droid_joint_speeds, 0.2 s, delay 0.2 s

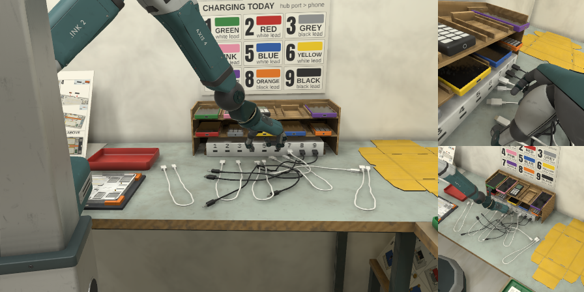R joints 62 38 107 -10 43, 387 -540 868, 48 -4 -88, -8 -100 0, 42, tips 16 8 120, 16 85 121, 6 44 74. Torso joints 585. Base. Camera -589 -264 1178, 95 -14 -29, -15 -99 -3

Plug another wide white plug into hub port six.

[0.00, 0.00, 0.00, 0.00, 0.00, 0.83, 0.004, 0.039, 0.001, 0.004, -0.042, 0.002, 0.000, 0.000, 0.000, 0.000, 0.000, 0.000, 0.00]
